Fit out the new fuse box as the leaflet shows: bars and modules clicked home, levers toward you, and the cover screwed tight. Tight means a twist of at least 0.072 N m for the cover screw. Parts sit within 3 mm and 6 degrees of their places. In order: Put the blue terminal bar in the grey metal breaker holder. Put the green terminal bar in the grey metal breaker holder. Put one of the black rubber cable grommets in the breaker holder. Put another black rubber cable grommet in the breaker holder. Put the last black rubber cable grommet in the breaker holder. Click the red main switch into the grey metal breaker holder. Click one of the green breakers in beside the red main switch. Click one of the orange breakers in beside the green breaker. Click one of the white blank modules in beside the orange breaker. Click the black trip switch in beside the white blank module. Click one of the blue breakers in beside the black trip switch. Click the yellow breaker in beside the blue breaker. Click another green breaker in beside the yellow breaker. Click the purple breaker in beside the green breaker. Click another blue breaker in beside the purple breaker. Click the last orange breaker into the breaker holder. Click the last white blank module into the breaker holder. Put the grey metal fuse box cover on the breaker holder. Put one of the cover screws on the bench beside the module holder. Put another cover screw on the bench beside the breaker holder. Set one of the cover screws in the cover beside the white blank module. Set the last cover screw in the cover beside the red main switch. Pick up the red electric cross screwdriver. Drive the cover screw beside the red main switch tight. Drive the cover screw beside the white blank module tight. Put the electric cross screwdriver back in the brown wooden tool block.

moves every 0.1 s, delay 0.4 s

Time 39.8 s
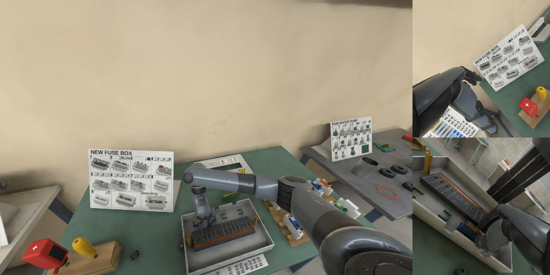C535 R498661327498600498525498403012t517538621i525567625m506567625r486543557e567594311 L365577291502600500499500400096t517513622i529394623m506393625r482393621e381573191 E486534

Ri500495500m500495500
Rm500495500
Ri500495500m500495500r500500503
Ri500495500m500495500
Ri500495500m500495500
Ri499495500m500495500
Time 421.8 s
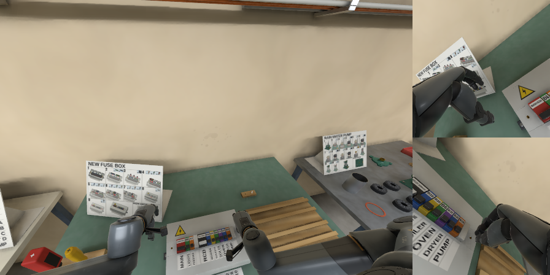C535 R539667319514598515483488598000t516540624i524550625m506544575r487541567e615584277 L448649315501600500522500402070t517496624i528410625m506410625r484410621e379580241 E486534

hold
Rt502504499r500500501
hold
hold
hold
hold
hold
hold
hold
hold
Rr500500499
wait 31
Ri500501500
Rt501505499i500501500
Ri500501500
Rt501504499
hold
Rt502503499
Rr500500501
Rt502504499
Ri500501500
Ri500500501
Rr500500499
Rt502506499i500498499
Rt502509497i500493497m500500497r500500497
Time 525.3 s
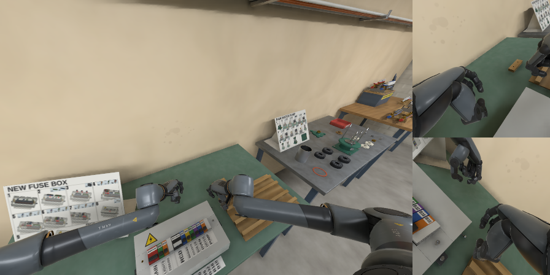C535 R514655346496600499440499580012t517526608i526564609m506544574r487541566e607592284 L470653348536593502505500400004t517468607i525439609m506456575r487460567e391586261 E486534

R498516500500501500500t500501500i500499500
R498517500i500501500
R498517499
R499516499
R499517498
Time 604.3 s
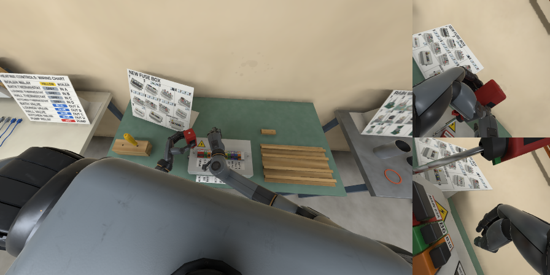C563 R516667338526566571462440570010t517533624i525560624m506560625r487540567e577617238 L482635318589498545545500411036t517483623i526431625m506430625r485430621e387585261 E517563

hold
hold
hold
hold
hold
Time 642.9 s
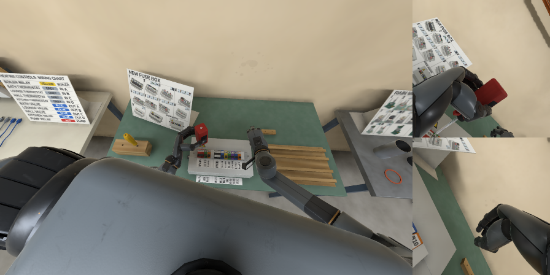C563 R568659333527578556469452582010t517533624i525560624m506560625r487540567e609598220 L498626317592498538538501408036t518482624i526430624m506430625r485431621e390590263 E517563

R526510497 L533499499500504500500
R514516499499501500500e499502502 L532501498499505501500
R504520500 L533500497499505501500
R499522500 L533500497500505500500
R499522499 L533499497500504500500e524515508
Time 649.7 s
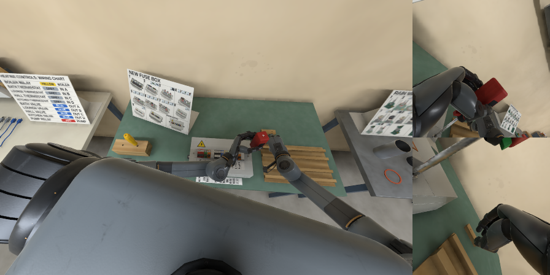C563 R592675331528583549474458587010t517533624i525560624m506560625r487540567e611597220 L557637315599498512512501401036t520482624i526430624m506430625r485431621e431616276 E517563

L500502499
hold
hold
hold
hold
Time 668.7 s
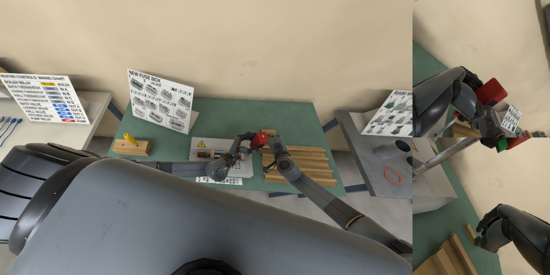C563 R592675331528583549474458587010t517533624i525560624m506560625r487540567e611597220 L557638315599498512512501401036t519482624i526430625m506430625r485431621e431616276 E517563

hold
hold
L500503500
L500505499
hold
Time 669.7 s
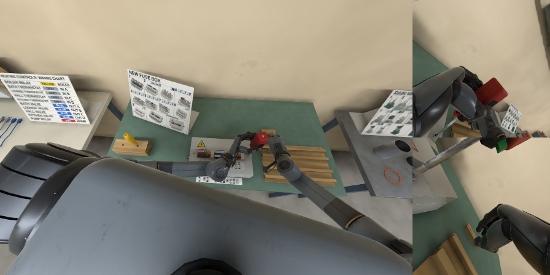C563 R592675331528583549474458587010t517533624i525560624m506560625r487540567e611597220 L557638315599498512512501401036t520482624i526430625m506430625r485431621e431616276 E517563

hold
hold
hold
L499507499t501460486i498523493m500512495r500506498
hold
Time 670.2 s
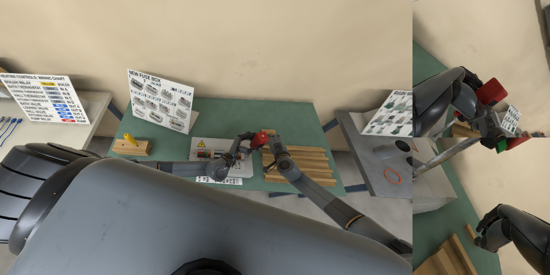C563 R592675331528583549474458587010t517533624i525560624m506560625r487540567e611597220 L557638316599498512512501401036t520482624i526430625m506430625r485431621e432616277 E517563

hold
hold
hold
hold
hold
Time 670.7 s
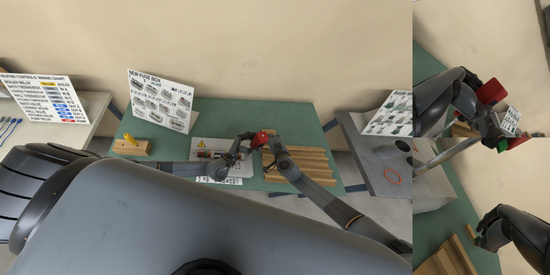C563 R592675331528583549474458587010t517533624i525560624m506560625r487540567e611597220 L557638316599497512512501401036t520482624i526430625m506430625r485432621e432616277 E517563

hold
hold
hold
hold
hold
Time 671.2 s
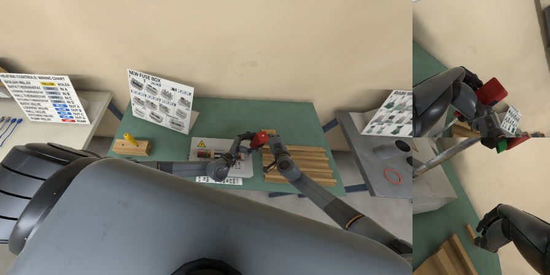C563 R592675331528583549474458587010t517533624i525560624m506560625r487540567e611597220 L557638316599497512512501401036t520482624i526430625m506430624r485431621e432616277 E517563

hold
hold
hold
hold
hold
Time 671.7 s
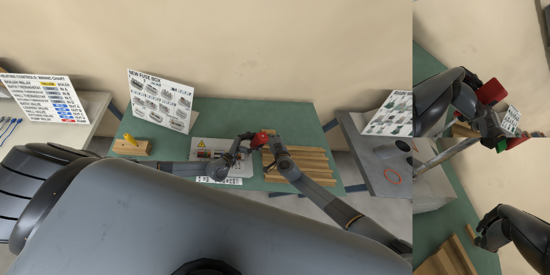C563 R592675331528583549474458587010t517533624i525560624m506560625r487540567e611597220 L557638316599498512512501401036t520482624i526430625m506430624r485432621e432616277 E517563

hold
hold
hold
L499504499
L499502499
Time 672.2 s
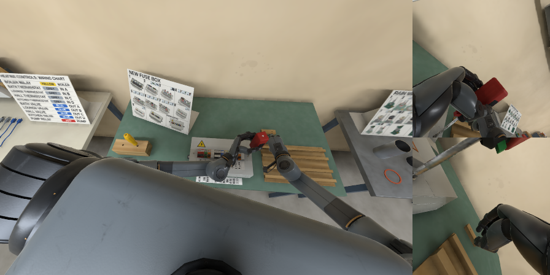C563 R592675331528583549474458587010t517533624i525560624m506560625r487540567e611597220 L557638316599497512512501401036t520482624i526430625m506430624r485432621e432616277 E517563

L499500499
L500496499
L500493499
L500492500
L499492500
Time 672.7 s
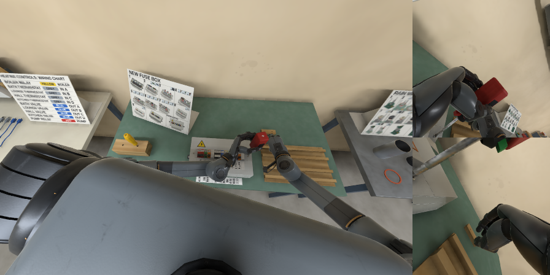C563 R592675331528583549474458587010t517533624i525560624m506560625r487540567e611597220 L557638315599498512512501401036t520482624i526430625m506430624r485431621e431616276 E517563

L499493500
L500496500
hold
hold
hold
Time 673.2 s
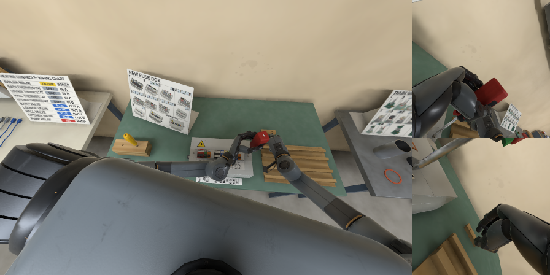C563 R592675331528583549474458587010t517533624i525560624m506560625r487540567e611597220 L557635315599499511511501401036t519482624i526430625m506430624r485431621e430616275 E517563

R501497499t500494500i500505501m500506500 L500494499t504460486r500505499
R503493498t500489500i501511501m500511500 L499489500
R505489497t500484500i501516500m500516500 L499484500
R506488496t500482500i502517500m500517500 L497483499
R507487495t500485500i501514500m500515500 L487485499501498499500
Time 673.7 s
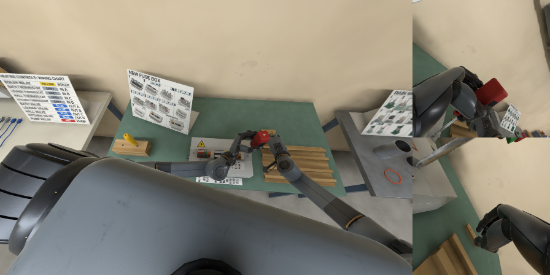C563 R592675330528583549474458587012t517532624i525561624m506561625r487540567e611597220 L557634315599499511511501401036t519482624i526430625m506430624r485431621e429616275 E517563

R508486495i501509500m500509500 L474490500501496499500
R507485496 L461494500501494499500
R506486495 L452497500501493499500
R506486495 L449499499501492499500
R507486495 L449499499501492499500t505460486r500506498
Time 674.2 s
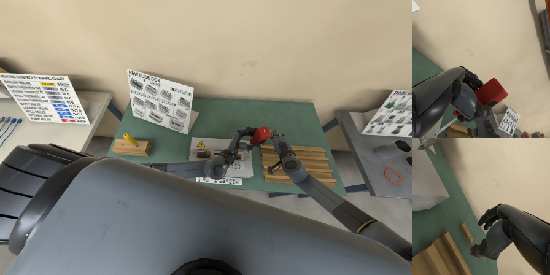C563 R596668329527583549474458587057t517510624i527583625m506584625r487540567e614592216 L551627315599498514514501401036t519482624i526430625m506430624r485431621e423615272 E517563

R507486495 L450500500501493499500
R507487495 L449500501501493498500e468475496
R507487495 L448500501501492498500
R507486496 L449500500502492499500
R507486495 L450500500502492499500
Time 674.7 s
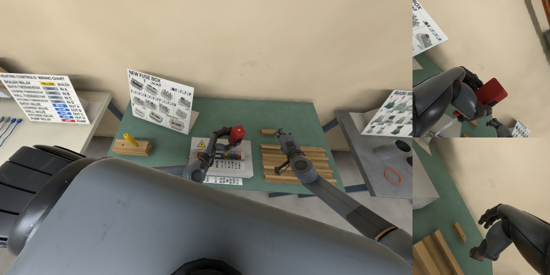C563 R600661326528583549474458587060t517509624i527585625m506585625r487540567e618586212 L525626315596498527527503404036t520482624i526430625m506430624r485431620e405605266 E517563

R507487495e507485497 L451499500501493499500
R507487495 L450499500501493499500
R508486496 L449500499502492499500
R507487495 L450501498502490499500
R507486495 L451500495501489499500
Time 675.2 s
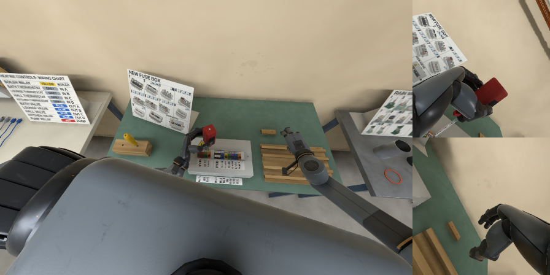C563 R603653323527583549474458587060t517509624i527585625m506585625r487540567e621579210 L497626316592495540540504409036t520482624i526430625m506430624r485432620e390590262 E517563

R507486495 L453500494500487499500
R508487495 L455501494500487499500e493483492
R506489496 L455501493500486500500e494484493
R504492497 L453501493500486500500
L453501494501486500500r500504499
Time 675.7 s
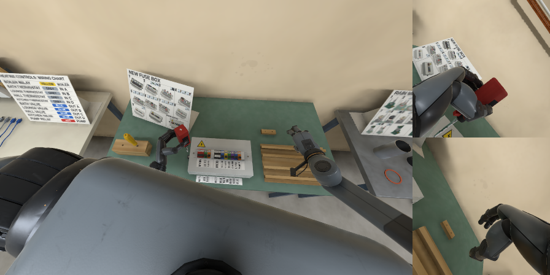C563 R607646321528583549474458587060t517509624i527585625m506585625r487540567e624571207 L471626315583494556556505417036t520482624i526430625m506430624r485432620e382576257 E517563

L453501495501486499500
R500500500 L453501494500486499500
L452501494500486500500
L453501495501486500500
L454501495501486500500
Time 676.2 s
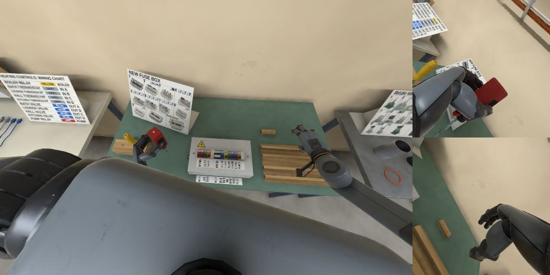C563 R609642320527583549474458587060t517509624i527585625m506585625r487540567e624567206 L445627312567494574574505433036t520482624i526430625m506430624r485432620e379568253 E517563

L455501495500487500500
L456501497500487500500
L458501500501487500500
L460502502501487500500
L462502502500487500500
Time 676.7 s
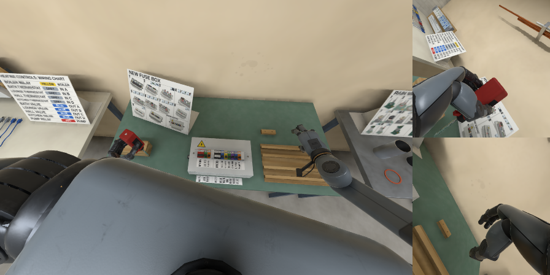C563 R609642320528583549474458587060t517509624i527585625m506585625r487540567e624567206 L420627309547494588588505453036t520482624i526430625m506430624r485432620e377561250 E517563

L463502503500488500500
L462502503500488500500
L463501504500488500500
L470502509500490500500
L479502514500492500500
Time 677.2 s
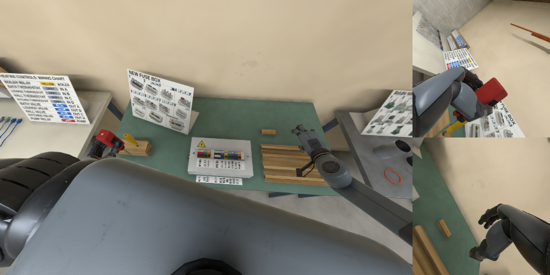C563 R609642320528583549474458587060t517509624i527585625m506585625r487540567e624567206 L398628310527494596596505474036t520482624i526430625m506430624r485432620e377558249 E517563

L487503519500494500500
L493503522500496500500
L495503524500497500500e501507509
L494503523500497500500
L496504519500498500500
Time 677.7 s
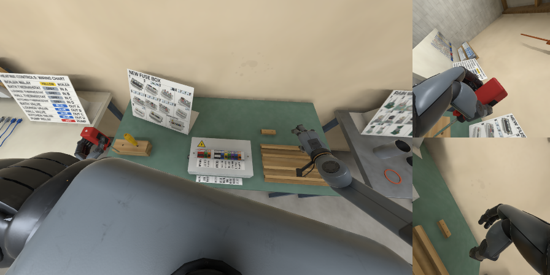C563 R609642320528583549474458587060t517509624i527585625m506585625r487540567e625567206 L384630316511494599599505490036t520482624i526430625m506430624r485432620e377558250 E517563

L497506513500498500500
L499507506
L500508501
L500508499
L500506499
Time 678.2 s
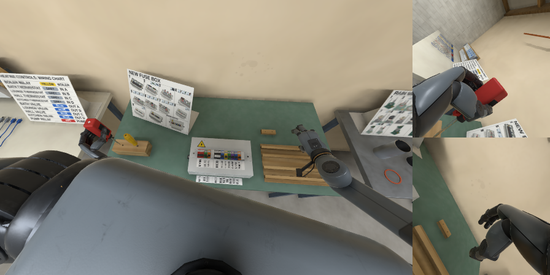C563 R609643320528583549474458587060t517509624i527585625m506585625r487540567e625567206 L381632327506493600600505494036t520482624i526430625m506430624r485432620e378563252 E517563

hold
hold
hold
hold
hold
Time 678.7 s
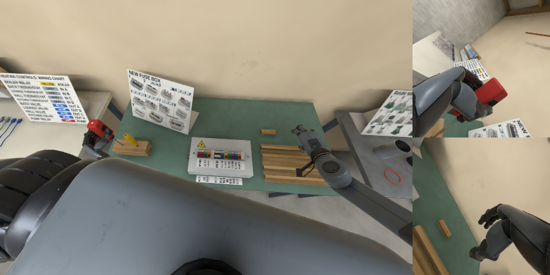C563 R609643320528583549474458587060t517509624i527585625m506585625r487540567e625567206 L381636327506493600600505494036t520482624i526430625m506430624r485432620e379567252 E517563

R501500499
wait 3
L500501500
L500503500
L501504500
L501504499
L501504499
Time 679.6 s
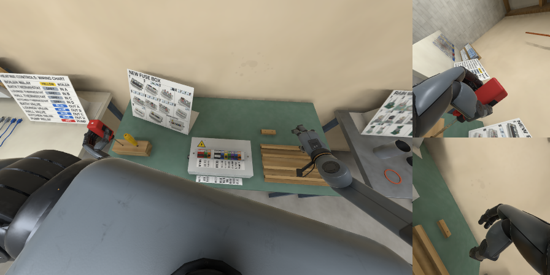C563 R609643320528583549474458587060t517509624i527585625m506585625r487540567e625567206 L381636327506493600600505494036t520482624i526430625m506430624r485432620e379567252 E517563

L501504499
L501504500
L500503500
L500502500
hold
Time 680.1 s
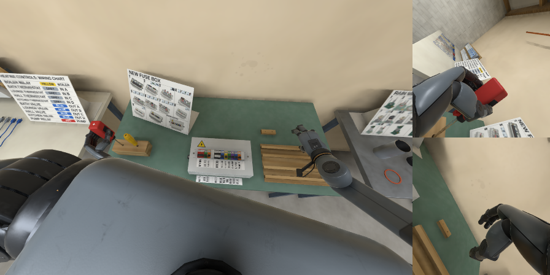C563 R609643320528583549474458587060t517509624i527585625m506585625r487540567e625567206 L381639327506493600600505495036t520482624i526430625m506430624r485432620e380569251 E517563

hold
hold
L501503500
L501508500
L500511499
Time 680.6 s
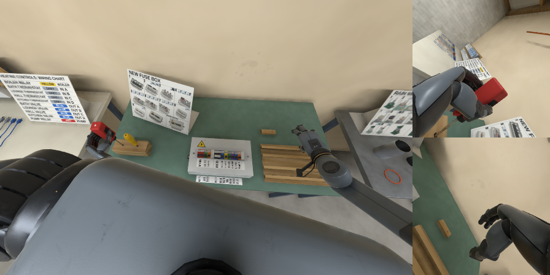C563 R609643320528583549474458587060t517509624i527585625m506585625r487540567e625567206 L381640327506493600600505494036t520482624i526430625m506430624r485432620e380570251 E517563

L500513499t505460485i498523492
L500513499
L500513500
L501513500
L501513500
L500510500
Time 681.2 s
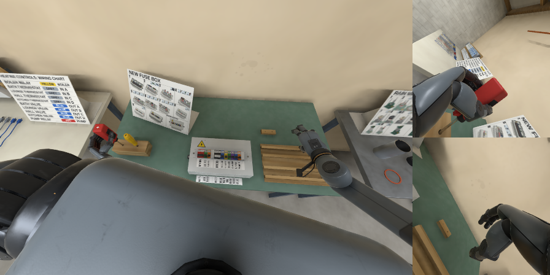C563 R609643320528583549474458587060t517509624i527585625m506585625r487540567e625567206 L381646327506493600600505494036t520482624i526430625m506430624r485431620e382576250 E517563

L501507500
L501505499
L501504500
L500504500
L500503500
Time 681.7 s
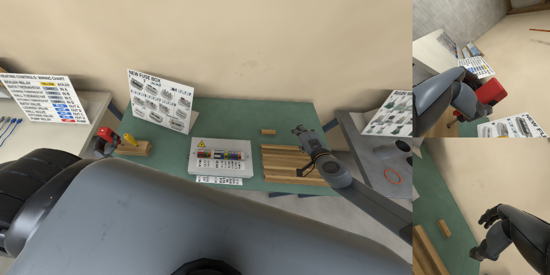C563 R609643320528583549474458587060t517509624i527585625m506585625r487540567e625567206 L381652327506493600600505494036t521482624i526430625m506430624r485431620e385582251 E517563

hold
hold
L500500499
L500501499
hold
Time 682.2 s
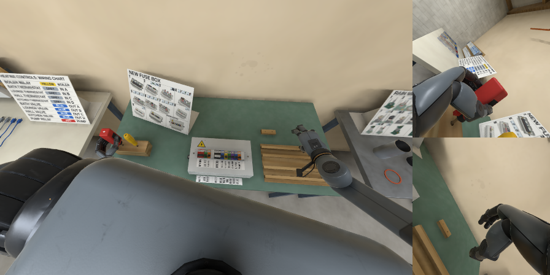C563 R609643320528583549474458587060t517509624i527585625m506585625r487540567e624567206 L381655328506493600600505494036t521482624i526430625m506430624r485431620e386584251 E517563

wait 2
L500502499t502479495i499512497m500506498r500502500
Lt499500500i500501500m500501500r500501500
Lt500501500i500499500m500499500r500499500
R500500500 Lt500501500i500499500m500498500r500498500
L500501500t500501500i500498500m500498500r500497500
Lt500501500i500497500m500497500r500497500
Lt498506500i501492500m500492500r499492500
